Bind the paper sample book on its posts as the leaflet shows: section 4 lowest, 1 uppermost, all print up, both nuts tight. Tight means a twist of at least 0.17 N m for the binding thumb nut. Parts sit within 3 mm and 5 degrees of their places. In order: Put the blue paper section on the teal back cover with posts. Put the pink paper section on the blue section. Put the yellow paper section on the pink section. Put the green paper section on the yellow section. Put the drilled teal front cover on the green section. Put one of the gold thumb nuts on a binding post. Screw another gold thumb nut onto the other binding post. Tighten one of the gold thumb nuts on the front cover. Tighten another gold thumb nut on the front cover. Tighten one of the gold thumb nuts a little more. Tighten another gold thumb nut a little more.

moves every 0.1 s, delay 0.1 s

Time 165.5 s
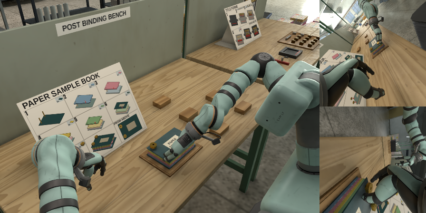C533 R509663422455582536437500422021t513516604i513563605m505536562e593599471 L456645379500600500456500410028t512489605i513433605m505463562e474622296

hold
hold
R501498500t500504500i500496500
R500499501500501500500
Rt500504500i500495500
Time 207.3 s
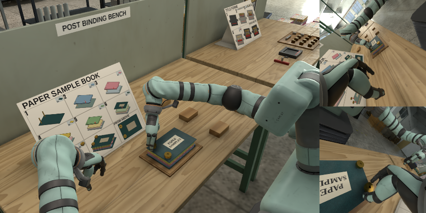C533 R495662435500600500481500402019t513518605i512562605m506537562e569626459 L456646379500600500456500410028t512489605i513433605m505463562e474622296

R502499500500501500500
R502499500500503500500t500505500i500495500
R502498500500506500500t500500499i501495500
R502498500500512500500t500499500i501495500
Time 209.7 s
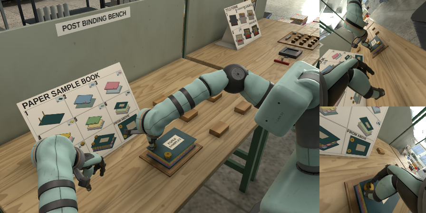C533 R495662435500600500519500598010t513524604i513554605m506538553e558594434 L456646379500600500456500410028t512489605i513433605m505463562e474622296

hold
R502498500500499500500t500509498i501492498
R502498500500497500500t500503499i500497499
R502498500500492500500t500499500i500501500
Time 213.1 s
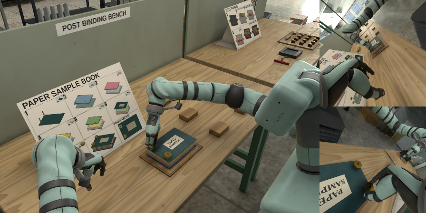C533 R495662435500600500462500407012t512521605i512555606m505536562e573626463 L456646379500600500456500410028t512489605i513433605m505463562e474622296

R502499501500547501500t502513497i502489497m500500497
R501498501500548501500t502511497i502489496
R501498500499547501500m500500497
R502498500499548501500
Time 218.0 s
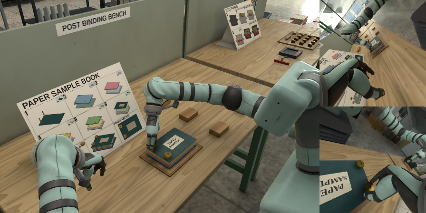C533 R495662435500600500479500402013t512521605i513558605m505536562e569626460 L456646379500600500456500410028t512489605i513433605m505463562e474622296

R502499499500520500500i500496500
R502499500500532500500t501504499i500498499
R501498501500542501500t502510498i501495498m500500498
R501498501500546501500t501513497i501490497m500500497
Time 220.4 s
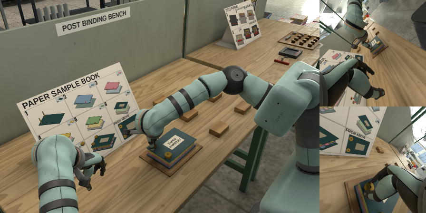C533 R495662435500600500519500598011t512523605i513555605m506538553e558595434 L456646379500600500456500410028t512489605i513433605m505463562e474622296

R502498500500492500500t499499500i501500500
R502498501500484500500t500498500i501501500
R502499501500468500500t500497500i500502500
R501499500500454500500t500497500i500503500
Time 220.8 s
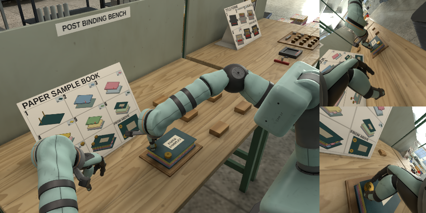C533 R495662435500600500506500600013t511521605i514556605m506538553e560594438 L456646379500600500456500410028t512489605i513433605m505463562e474622296

R502499500499448500500t500497499
R502498500499446501500i499502500m500499503
R501498500499446501500t501499500m500500505
R501499500500446500500i499501500m500500505
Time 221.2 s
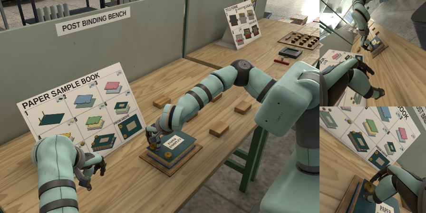C533 R495662435500600500436500577018t512518604i514559605m506537554e571600457 L456646379500600500456500410028t512489605i513433605m505463562e474622296

R501499500500446500500i500501500m500500505
R502499500499446501500i500501500m500499504
R502499501499446501500i500501500m500499503
R501498501499446500500
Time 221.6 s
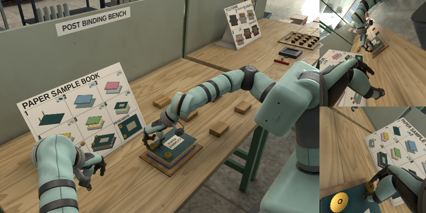C533 R495662434501600501400501504019t512517605i513560605m506537560e583612470 L456645379500600500456500410028t512489605i513433605m505463562e474622296

R500498501499447500500
R500499500498446500500
R501499499498446500500
R502499498499449500500
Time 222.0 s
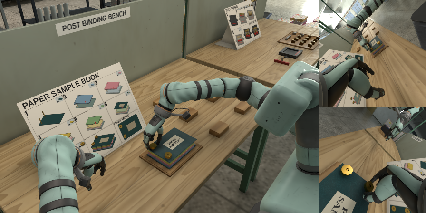C533 R495662435500600501429501429019t512517605i513561605m506536562e580624469 L456646379500600500456500410028t512489605i513433605m505463562e474622296

R502499499500463500500
R502498499500479500500
R502498499500491500500
hold
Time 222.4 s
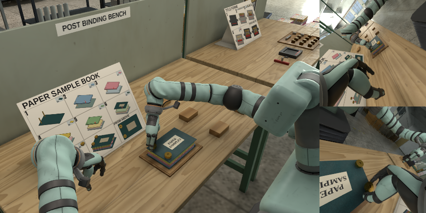C533 R495662435500600500479500402019t512517605i513561605m506536562e570627460 L456646379500600500456500410028t512489605i513433605m505463562e474622296

hold
hold
hold
Rt501506500i500495500
R503498499500501500500
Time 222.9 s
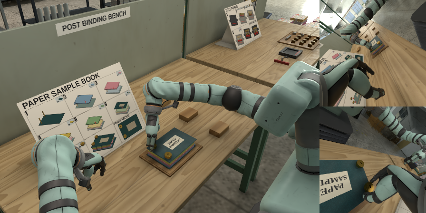C533 R495662435500600500480500402019t512517605i513561605m506536562e569627460 L456646379500600500456500410028t512489605i513433605m505463562e474622296

R503498499500503500500t500506500i500495500
R502499500500506500500t500500499i500495500
R502499500500512500500t500500499i500495500
R502498500500520500500t500502500i500499500
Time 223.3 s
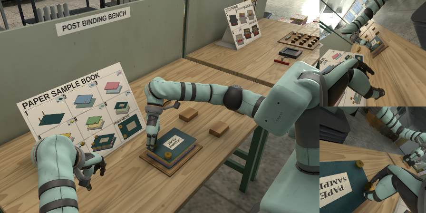C533 R495662434500600500473500404012t512521604i513555606m506536562e570627461 L456646379500600500456500410028t512489605i513433605m505463562e474622296

R502498501500532500500t501507499i501496499e521495517
R501499501500542500500t501512498i501492497m500500498
R502499501500546501500t502512497i501489496m500500497
R502498500500548501500
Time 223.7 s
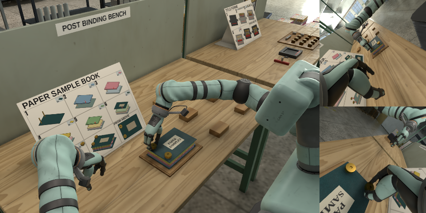C533 R495662435501600501428501431010t512523604i513555605m506536561e579624468 L456645379500600500456500410028t512489605i513433605m505463562e474622296

R501498500499548501500i502488497m500500497
R501498500499547501500i502488497
R502498500500547501500m500500497
R502498500500548500500
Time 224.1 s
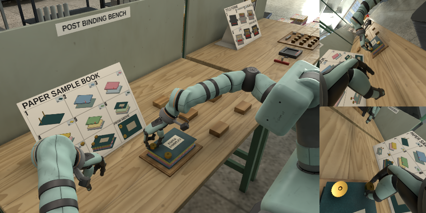C533 R495662435501600500400501496009t512524604i513555605m506536557e584613470 L456646379500600500456500410028t512489605i513433605m505463562e474622296

R501498500500548500500
R501498500501548500500m500500498
R502498500501548500500
R502498500501548500500e471477461
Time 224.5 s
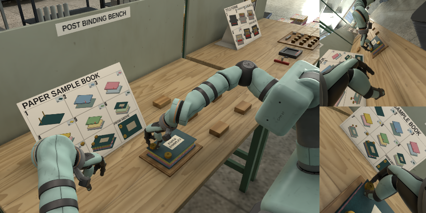C533 R495663435500600499423501564009t513524604i513555605m506536555e576603462 L456646379500600500456500410028t512489605i513433605m505463562e474622296

R502498500501548499500m500501499
R502498501502548499500
R502498500501548499500
R502497500501544500500
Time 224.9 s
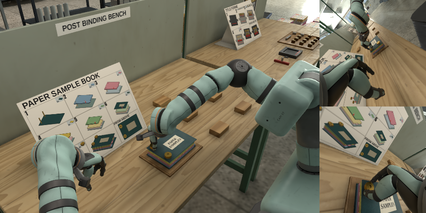C533 R495663435500600499486501599010t513523604i513554605m506537554e564594445 L456646379500600500456500410028t512489605i513433605m505463562e474622296

R502497500501527500500
hold
hold
hold
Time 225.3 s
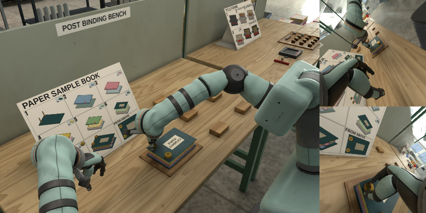C533 R495662435500600500520500598010t513523604i513554605m506537554e558594434 L456646379500600500456500410028t512489605i513433605m505463562e474622296

Rt500508498i501492498m500500499
R502498500500498500500t500503499i500497499m500500499
R502498499500492500500t500499500i500501500m500500501
R502498500500484500500t500499500i500501500m500500501
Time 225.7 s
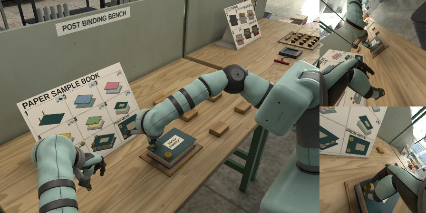C533 R495662435500600500516500599011t513523604i513555605m506537553e558594434 L456646379500600500456500410028t512489605i513433605m505463562e474622296

R502498501500470500500t500498500i501501500
R502499500500457500500t500497500i500502500
R502499500499451500500t500495500i500505500m500500501
R501499500499451501500t500497500m500499504
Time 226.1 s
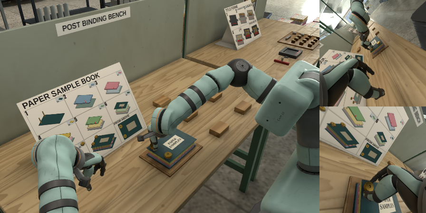C533 R495662435501600500465500594015t513520604i513558606m506537554e564594445 L456645379500600501456500410028t512489605i513433605m505463562e474622296

R501498500500451501500m500499506
R501498500500450500500t499499500m500499506
R501499500499450500500m499500504
R502499500499451500500m499501503
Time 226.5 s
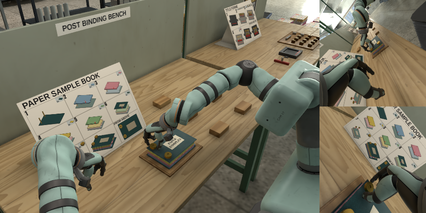C533 R495662434501600501410500543019t513518604i513561606m506536560e577602462 L456645379500600500456500410028t512489605i513433605m505463562e474622296

R502499501499450500500
R501499501499450500500
R500499501499451501500i499500500
R501499500498451500500
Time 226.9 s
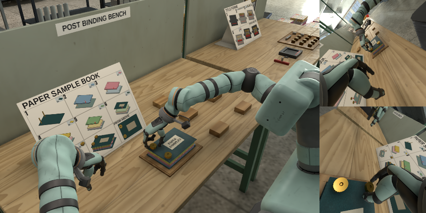C533 R495662435501600502405501469019t513517604i513562606m505537562e584614471 L456645379500600500456500410028t512489605i513433605m505463562e474622296

R501499499498451500500
R501498499499453500500
R502499499499465500500
R502499499499480500500
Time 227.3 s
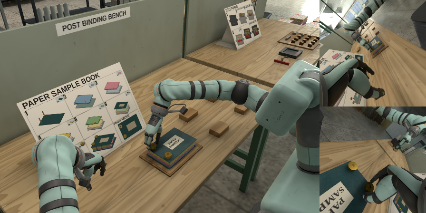C533 R495662435500600500448500415020t512517604i513562606m505537562e578624467 L456646379500600500456500410028t512489605i513433605m505463562e474622296

R502498499500492500500
hold
hold
R501499500500500500500
hold
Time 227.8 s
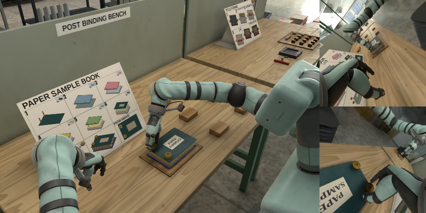C533 R495662434500600500459500409020t513517604i513562606m505537562e574626464 L456645379500600500456500410028t512489605i513433605m505463562e474622296

hold
R502498500
hold
Rt500503500i500496500
Rt500505500i500494500
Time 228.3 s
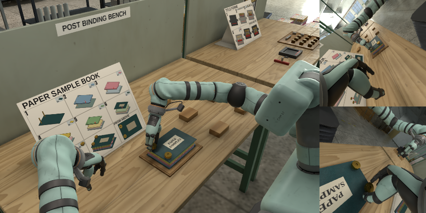C533 R495662434500600500459500409020t513517604i513562606m505537562e574626464 L456646379500600500456500410028t512489605i513433605m505463562e474622296

R501499500500501500500i500493500
R501499500500503500500t500504500i500493500
R502498500500506500500t500499500i500493500
R502498500500512500500t500503499i500495498
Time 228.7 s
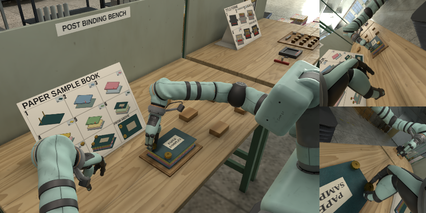C533 R495662434500600500457500410013t513521605i513556606m505537562e574626464 L456646379500600500456500410028t512489605i513433605m505463562e474622296

R502499501500519500500t501508498i502492497m500500498
R502499501500530500500t501512497i502489496m500500497
R502498501500539500500
R502498501500543501500m500500497
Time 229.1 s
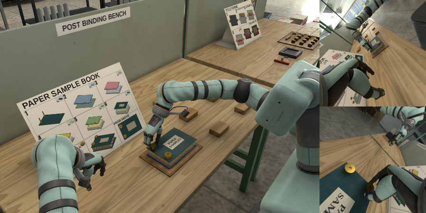C533 R495663434501600500426501432010t512523604i513554605m505537560e580624469 L456646379500600500456500410028t512489605i513433605m505463562e474622296

R502498500500544501500e509471503
R502498500500544501500m500500497
R502498501500544500500t503509498
R502498501500544500500
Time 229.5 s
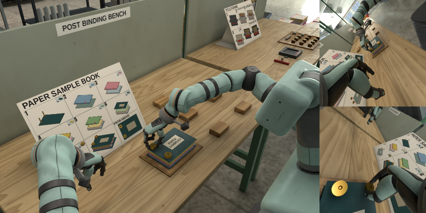C533 R495663435500600500400500493010t511523604i513555605m505537557e584612470 L456646379500600500456500410028t512489605i513433605m505463562e474622296

R502498500500544501500t503508498m500500498
R502498500501544501500
R502498500501543500500
R502497500501539500500m500500498
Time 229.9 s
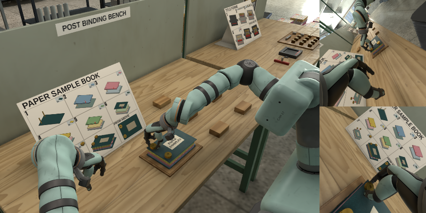C533 R495663435500600499417500556010t513523604i513554605m505537555e578602463 L456646379500600500456500410028t512489605i513433605m505463562e474622296

R502497500501533500500
R502498500501527500500
R502497500500520500500
R502497500500511500500
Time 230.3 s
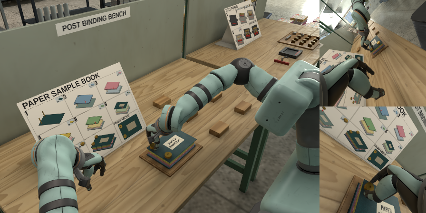C533 R495663435500600500451500587010t513523604i513554605m505537553e569596452 L456646379500600500456500410028t512489605i513433605m505463562e474622296

hold
hold
hold
hold
R502498500500514500500
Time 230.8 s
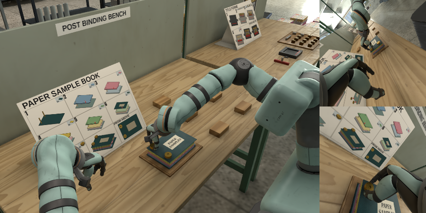C533 R495662435500600500457500590010t513523604i513554605m505537553e568595450 L456646379500600500456500410028t512489605i513433605m505463562e474622296

R502498500500527500500
R502498499500530500500
R502498499500528500500
R502497499500517500500
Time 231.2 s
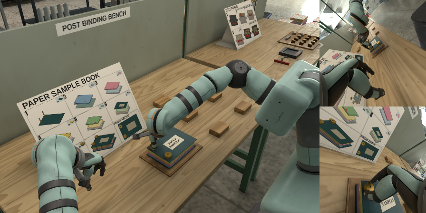C533 R495663435500600500488500599010t513523604i513554605m505537553e563593442 L456646379500600500456500410028t512489605i513433605m505463562e474622296

hold
hold
hold
R502498499500511500500
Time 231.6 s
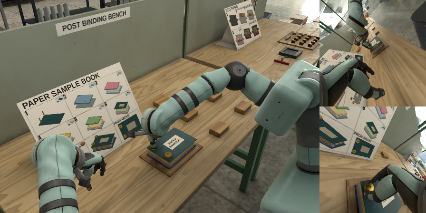C533 R495662435500600500502500600010t513523604i513554605m505537553e561593438 L456646379500600500456500410028t512489605i513433605m505463562e474622296

R502498500500523500500
R502498499500524500500
R502498499500520500500e489506479
R502498500500512500500
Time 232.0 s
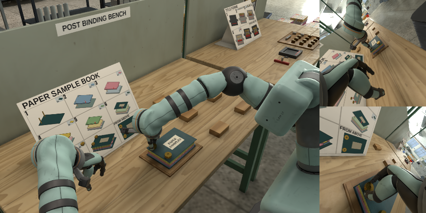C533 R495663435500600500532500595010t512523604i513554605m505537553e557594431 L456646379500600500456500410028t512489605i513433605m505463562e474622296

hold
hold
hold
Rt503507499i501492498
Rt501502500i500497500
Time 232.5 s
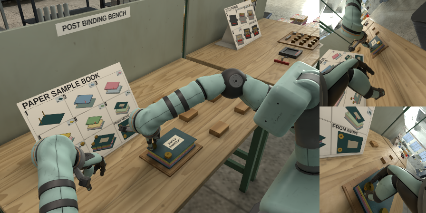C533 R495662435500600500538500593011t512522604i513555606m505537553e556594428 L456646379500600500456500410028t512489605i513433605m505463562e474622296

Rt500499500i500501500
Rt500499500i500501500
Rt500498500i500502500
Rt500498500i500502500
Rt500495500i500506500m500500501
Rt501496500m500499505
Rm500499506
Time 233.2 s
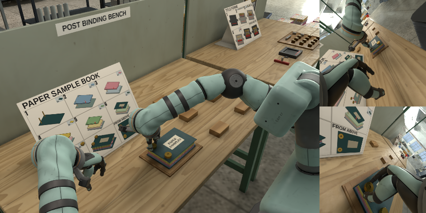C533 R495662435500600500538500592017t512518604i513560606m505537554e556594428 L456646379500600500456500410028t512489605i513433605m505463562e474622296

Rm500499506
R502498500500497500500m500500504
R501498500500479499500i499501500m500501503
R501499500500460498500
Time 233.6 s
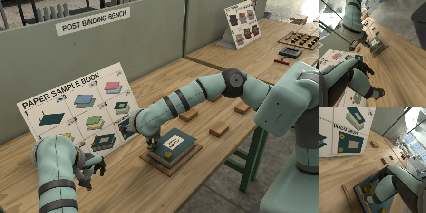C533 R495662435501600500532500595020t512517604i513562606m505536561e556594428 L456646379500600500456500410028t512489605i513433605m505463562e474622296

R502499500500452498500
R502498500500451498500
R501498500502451496500
R500499499504451495500
